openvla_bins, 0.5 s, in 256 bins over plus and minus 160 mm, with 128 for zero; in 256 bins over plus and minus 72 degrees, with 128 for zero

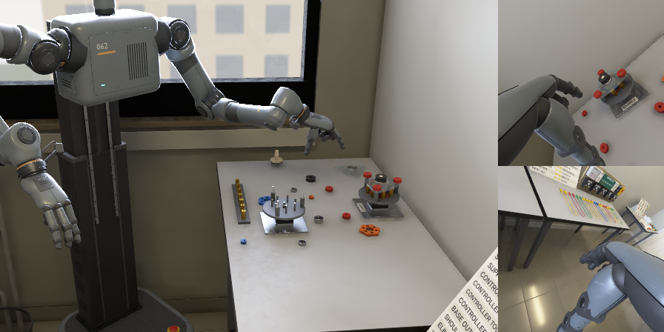R -439 147 1289, -1 92 40, 71 29 -64, 96, tips 17 -13 122, 29 106 123, 6 107 125, -18 107 121. L 248 -60 1830, 16 81 56, -97 23 -5, 71, tips 17 13 122, 29 -105 124, 6 -44 75, -13 -40 67. Base. Camera 883, 1 -92 -40

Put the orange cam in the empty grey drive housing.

128 128 128 128 128 128 255 128 128 128 128 128 128 128 128 128 128 128 128 110 134 160 110 86 121 189 128 128 128 128 128 128 128 128 128 128 128 128 128 128 128
